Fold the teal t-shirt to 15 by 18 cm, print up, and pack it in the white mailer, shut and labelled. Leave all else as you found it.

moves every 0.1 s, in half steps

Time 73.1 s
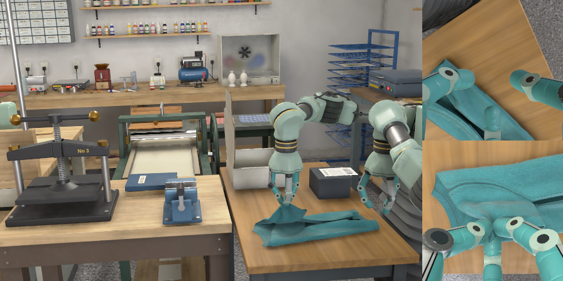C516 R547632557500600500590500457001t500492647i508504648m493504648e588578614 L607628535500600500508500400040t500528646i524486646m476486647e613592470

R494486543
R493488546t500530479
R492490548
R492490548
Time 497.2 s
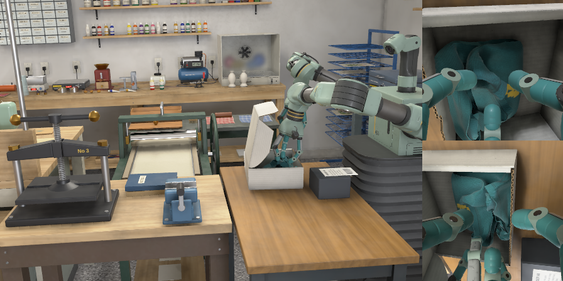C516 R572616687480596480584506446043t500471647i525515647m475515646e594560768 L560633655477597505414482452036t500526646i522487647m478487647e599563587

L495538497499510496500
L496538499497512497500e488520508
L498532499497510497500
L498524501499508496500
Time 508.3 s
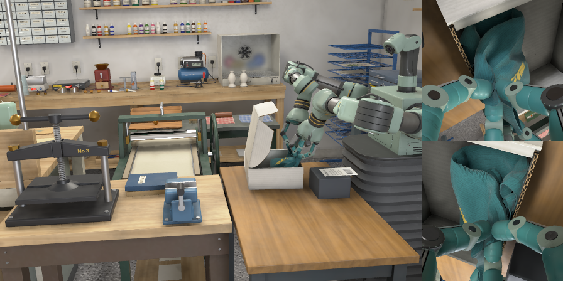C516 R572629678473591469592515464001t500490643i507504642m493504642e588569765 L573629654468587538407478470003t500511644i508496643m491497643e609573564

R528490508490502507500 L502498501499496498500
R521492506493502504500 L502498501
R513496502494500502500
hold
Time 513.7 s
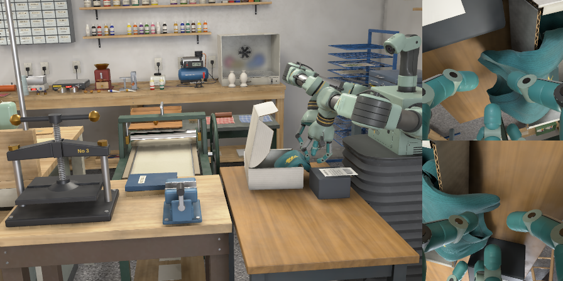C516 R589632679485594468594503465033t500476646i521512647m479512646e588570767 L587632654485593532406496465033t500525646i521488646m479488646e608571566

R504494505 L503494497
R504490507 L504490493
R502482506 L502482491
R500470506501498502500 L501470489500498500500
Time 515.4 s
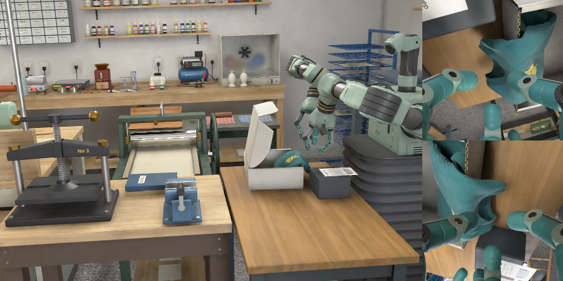C516 R588620681483594470594507468034t500475646i522512647m478513646e592563769 L587620650485593532407498463034t500525647i522487647m478488646e613566563

R497496497502498501500t500499500i501501500 L498496494500498500500t500507500i506497500m494497500
R488494493505496503500 L495496489t500513500i511494500m489494500
R475490487508494506500 L487492479502496499500i510494500m490494500
R465490481511492507500 L481492472502494499500
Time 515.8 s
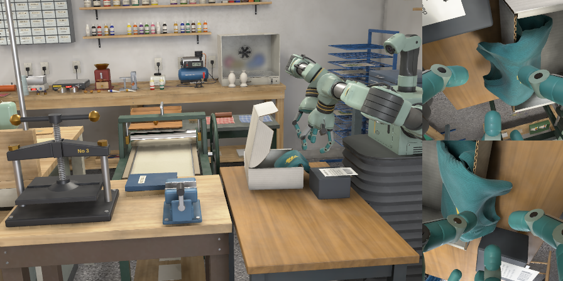C516 R585619680482594472595509471035t500474647i522513647m478513646e592562767 L585619648485593532408498461057t500537647i531482647m469482647e614566562

R455488476516490510500 L476490461503492497500
R450488473517490509500 L470488457503492497500
R448488474518488511500 L468486451503492497500
R449492478518488511500 L466486450503492497500
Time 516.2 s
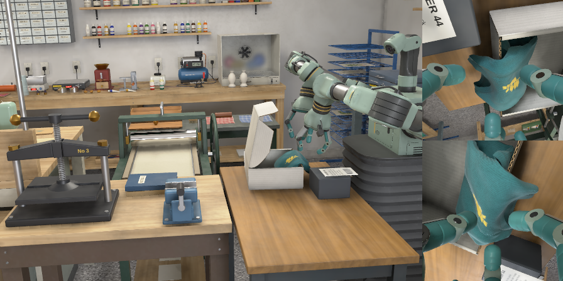C516 R576617675478596480596517478035t500474647i522513647m478513646e590558758 L580617640485593534410501457060t500538647i533481647m467481647e618568558

R450498480516488512500 L467486452503492497500
R450506480516488510500e493484448 L467486454503492497500
R448516480518488511500e490490447 L471486459503492497500
R446524481518486511500e489496443 L474488464503492497500
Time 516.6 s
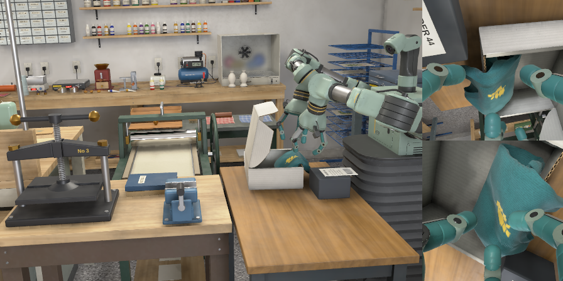C516 R567619672473596489596525488035t500474647i522513647m478513646e589555749 L574615632485592535412504453060t500538647i533481647m467481647e621569554

R449532482518486511500e486504446 L481490472502494499500
R451536483517486509500e482512449 L486492481
R459538487514490511500 L493494492500498500500
R466538491511492507500
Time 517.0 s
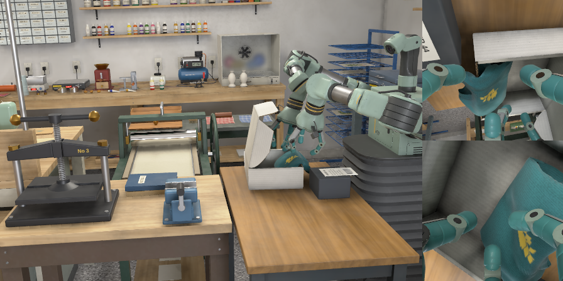C516 R558626669468595496595531498035t500474647i522513647m478513646e587555740 L572614628485592536413505451060t500538647i533481647m467481647e623570552

R474540497507496504500
R479542500
R484544501504500501500
R487548500
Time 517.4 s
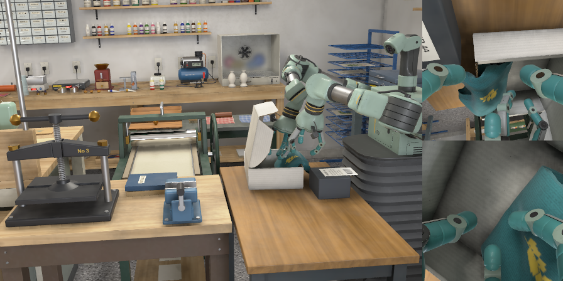C516 R555633668468595499595532500035t500474647i522513647m478513646e584560737 L572615628485592536413505451060t500538647i533481647m467481647e623570552

R487544500502500501500
R490542503502500499500
R494532502
R499524502
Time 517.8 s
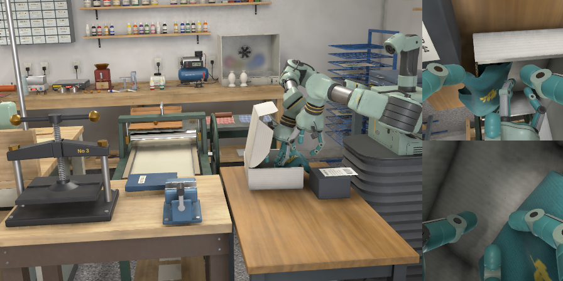C516 R553641668468595500595532501035t500474647i522513647m478513646e582564735 L572615628485592536413505451060t500538647i533481647m467481647e623570552

R501512502
R501504502
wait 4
L501498504
R503498503
hold
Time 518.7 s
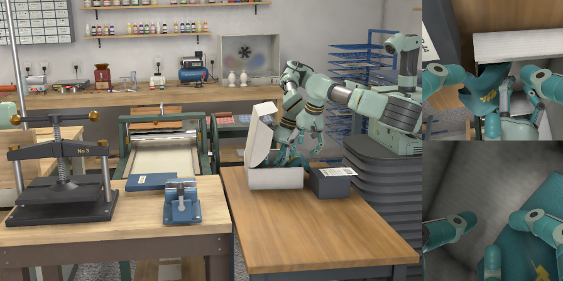C516 R552642668468595500595532501035t500474647i522513647m478513646e582566735 L572615629485592536413505451060t500538647i533481647m467481647e623570552

hold
L503496503
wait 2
R503500503499500498500
R505504503501502496500
R507508502500502494500
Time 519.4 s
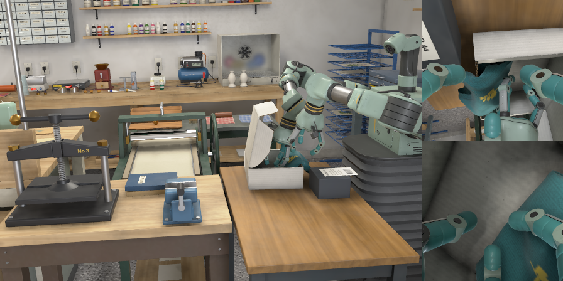C516 R553642668469595500595531500035t500474647i522513647m478513646e582566735 L572614629485592536413505451060t500538647i533481647m467481647e623570552

R509512502500502494500
R509512503500500494500
R511512503500500492500
R511510503500500492500
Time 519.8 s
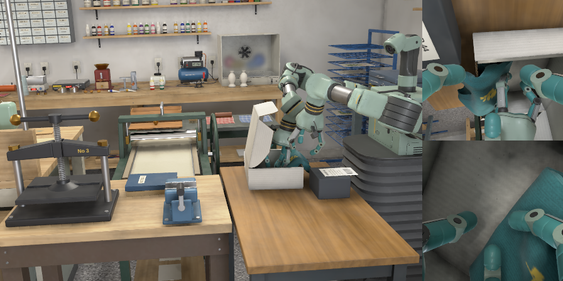C516 R554645668473596500596527500035t500474647i522513647m478513646e581568735 L572614629485592536413505451060t500538647i533481647m467481647e623570552

R513510502499500490500
R515510502499500490500
R517510501499500490500
R515510502500500492500
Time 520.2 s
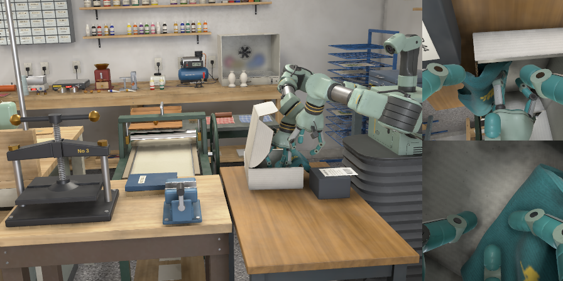C516 R556647668479598500598521500035t500474647i522513647m478512646e580570735 L572614629485592536413505451060t500538647i533481647m467481647e623570552

R513508502500500492500
R511504503500500494500
R509502502
Rm499501500
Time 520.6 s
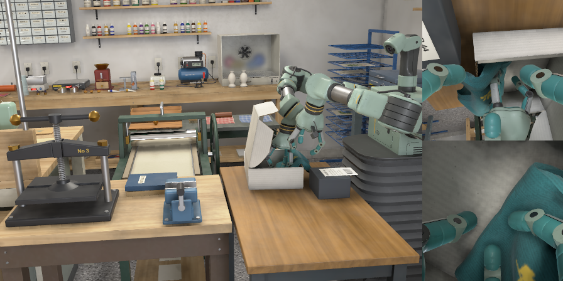C516 R558649668483598500598517500035t500474647i522513647m478512646e580571735 L572614629485592536413505451060t500538647i533481647m467481647e623570552

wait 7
Ri501500500
R502500501
R501502502
R501504502
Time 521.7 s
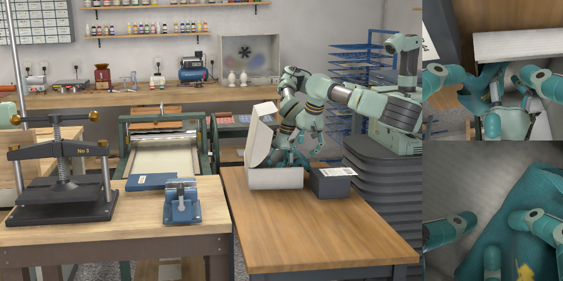C516 R558649668483599500599517500036t500474647i523513646m477513646e580571735 L572614629485592536413505451060t500538647i533481647m467481647e623570552

R501504504
R501506504
hold
R502504501i500501501
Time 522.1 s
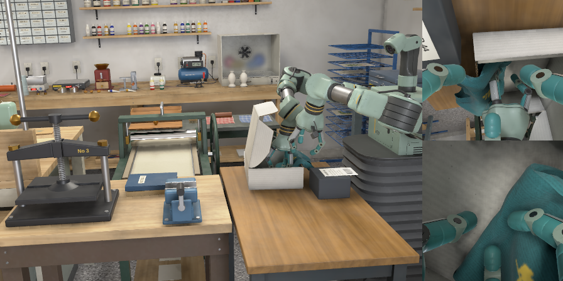C516 R558650668483599500599517500035t500474647i522512646m477513646e580572735 L572614629485592536413505451060t500538647i533481647m467481647e623570552

Rt500501500i500500501m501500501
Rt500503499i497498499m504498499
R503502503t500501500i499500500m501500500
Rt500502499i497499499m503498499
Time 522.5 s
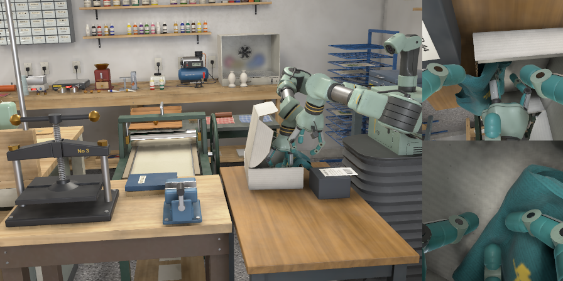C516 R558651668483599500599517500031t500476646i520511646m479512646e580572735 L572614629485592536413505451060t500538647i533481647m467481647e623570552

R505500503t500510496i487493494m513492494
Rt500501500i500501500m500500501
Rt500507498i491496497m509495496
R501500502t500496502i504503503m497502502
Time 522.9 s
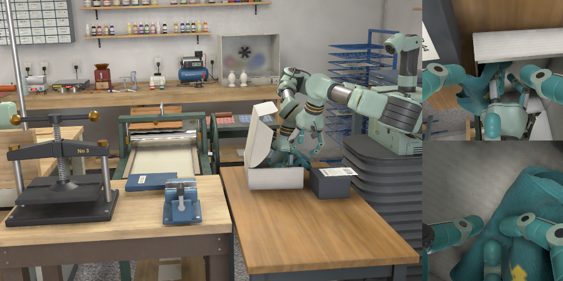C516 R559651668483599500599517500016t500483644i513507643m487508644e580572735 L572614629485592536413505451060t500538647i533481647m467481647e623570552

R501502502t500505499i494496498m507496497
R501504502t500497502i504502503m496502503
R502504501t500505498i495497498m505497498
R502504501t500498501i504503502m496502502
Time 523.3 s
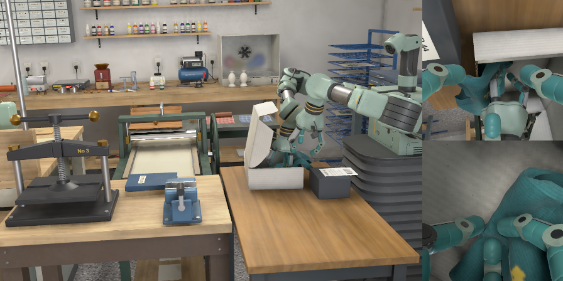C516 R559652668483599500599517500013t500484644i512506644m488507644e579573735 L572614629485592536413505451060t500538647i533481647m467481647e623570552

R504504501t500506498i493497497m507496497
Rt500497502i504503503m496502503
Rt500505498i494497497m506497497
Rt500497501i503503502m497502502
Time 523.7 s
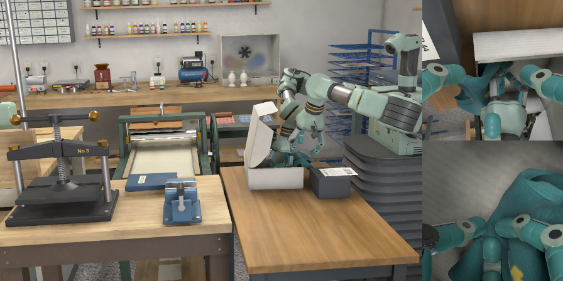C516 R559652668483599500599517500009t500485644i510505643m490505643e579573735 L572614629485592536413505451060t500538647i533481647m467481647e623570552

R501504502t500498502i504503503m496503503
Rt500501500i498500500m502499500
R503504503t500513494i486493493m514492492
Rt500522487i476487483m524486482
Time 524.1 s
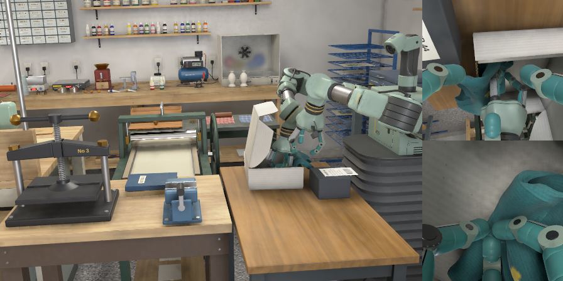C516 R559652668483599500599517500001t500490643i508503642m493503642e579573735 L572614629485592536413505451060t500538647i533481647m467481647e623570552

Rt500496502i505504503m496503503
Rt500501500i496499499m504500499
Rt500508497i489495494m512495494
R503504503t500508496i490496494m511495494
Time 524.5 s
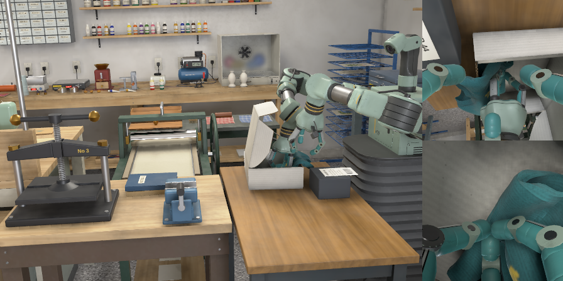C516 R559652668483598500598517500001t500490644i508503642m493502643e579573735 L572614629485592536413505451060t500538647i533481647m467481647e623570552

Rt500505498i492497497m508497496
Rt500502499i496499499m504500498
Rt500501500i497500500m503500500
Rt500506497i492497496m509497496
R503504503t500509495i488495493m513495493
R505504503t500516491i480490486m521490485
Rt500519488i476488482m524488481
R505504503
Rt500519488
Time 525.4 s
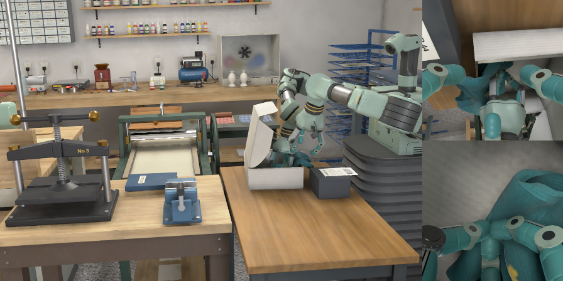C516 R559652668483598500598517500000t500490644i507502642m493501643e579573735 L572614629485592536413505451060t500538647i533481647m467481647e623570552

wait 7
R501496502500500500500
R501492504501500502500
R499488502499500504500
R499484502500500506500
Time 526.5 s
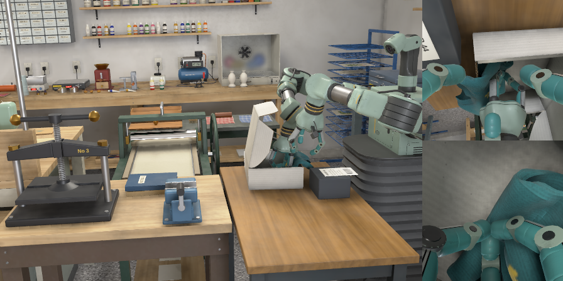C516 R559652668482598500598518500000t500491644i507502643m493501643e580573735 L572615629485592536413505451060t500538647i533481647m467481647e623570552

R494486502500500508500
R492488502500500508500
R488492502499500511500
R486494502500500513500
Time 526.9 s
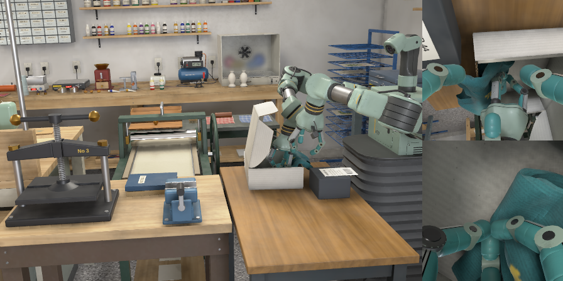C516 R557650668477597500597523500000t500491644i507502643m493501643e580571735 L572614629485592536413505451060t500538647i533481647m467481647e623570552

R482494503500500515500
R482496501500500515500
R482496501500500515500
R481496499500500515500
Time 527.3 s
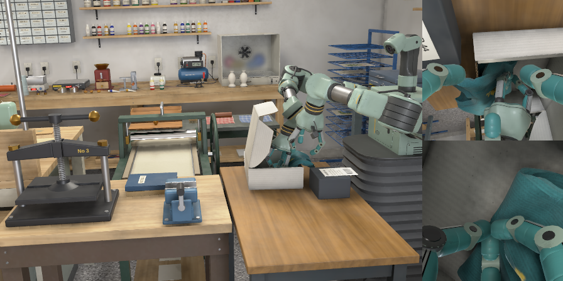C516 R554650668469595500595531500000t500491644i507502643m493501643e580570734 L572614629485592536413505451060t500538647i533481647m467481647e623570552

R480496502500500515500
R477496501498500515500
R478498503499500517500
R477498501499500517500
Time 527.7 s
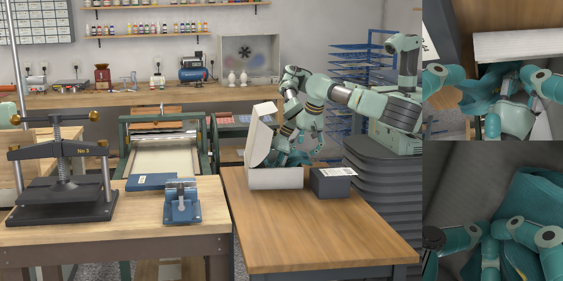C516 R549649668461592500592539500000t500491644i507502643m493501643e580570734 L572614629485592536413505451060t500538647i533481647m467481647e623570552

R479498500501500516500
R479498500500500515500
R484498501502500512500
R490498501500500508500
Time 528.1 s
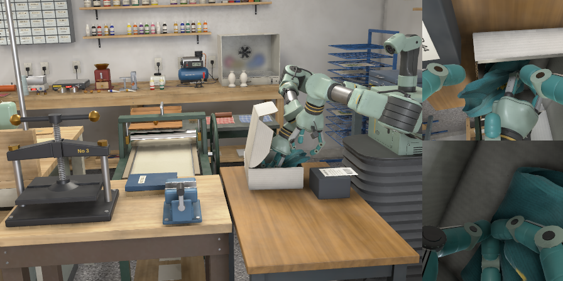C516 R545649668453588500588547500000t500491644i507502643m493501643e580570732 L572614629485592536413505451060t500538647i533481647m467481647e623570552

R496498501
hold
R501498502499500502500
hold
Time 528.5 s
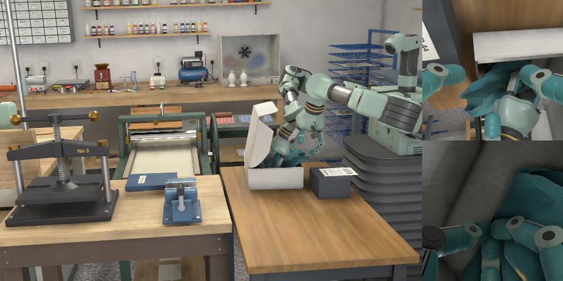C516 R544649667451587500587549500000t500491644i507502643m493501643e580570732 L572614629485592536413505451060t500538647i533481647m467481647e623570552

hold
hold
R505488503
R505478503
R507464502
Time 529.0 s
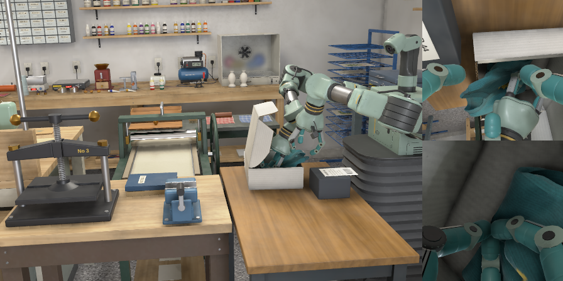C516 R545648667451587500587549500000t500491644i507502643m493501643e580569732 L572614629485592536413505451060t500538647i533481647m467481647e623570552

R509454502
R511448501
R511448503
R513452502
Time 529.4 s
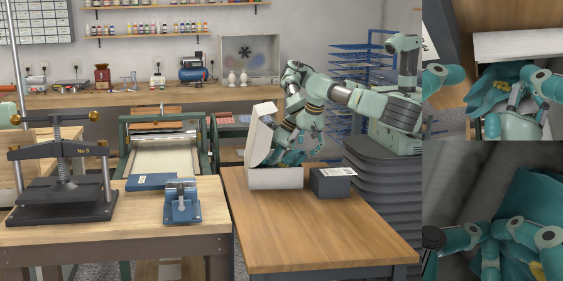C516 R546640667450587500587550500000t500491644i507502643m493501643e582564733 L572614629485592536413505451060t500538647i533481647m467481647e623570552

R513454502
R517456501501500498500
R518456503501500496500
R520458502
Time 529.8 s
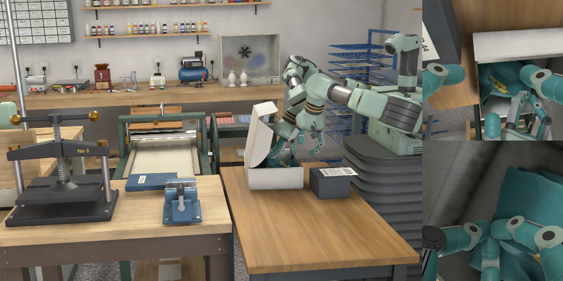C516 R548633667451587500587549500000t500491644i507502643m493501643e584559734 L572614629485592536413505451060t500538647i533481647m467481647e623570552

R517460501499500496500
R513470502
R511478501
hold
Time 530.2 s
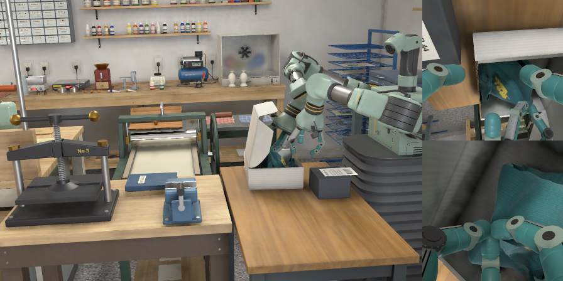C516 R550628668453588500588547500000t500491644i507502643m493501643e586556735 L572614629485592536413505451060t500538647i533481647m467481647e623570552

R504492501
hold
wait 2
R507492502
R513486502
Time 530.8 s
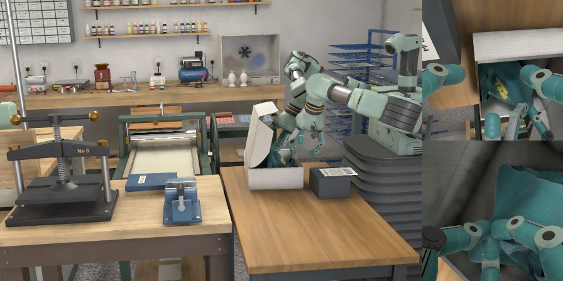C516 R551627667453588500588547500000t500491644i507502643m493501643e586556735 L572614629485592536413505451060t500538647i533481647m467481647e623570552

R522474504501500498500
R528466504
R534456502
R539452503
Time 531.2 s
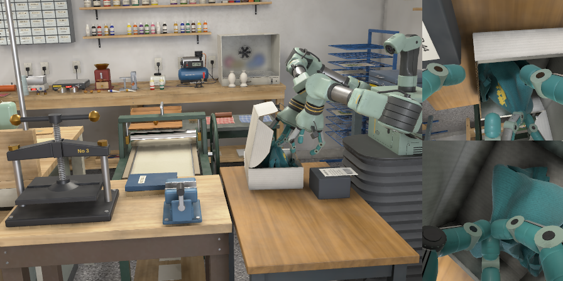C516 R555622668454589501589546500000t500491644i507502643m493501643e588552735 L572614629485592536413505451060t500538647i533481647m467481647e623570552

R540452500
R539454503499502498500
R534456502
R530458503
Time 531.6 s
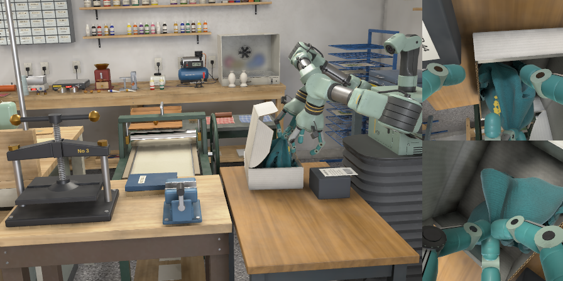C516 R561614668454589501589546500000t500491644i507502643m493501643e592547736 L572614629485592536413505451060t500538647i533481647m467481647e623570552

R530458503
R530456501
R528458502499500498500
R526460503
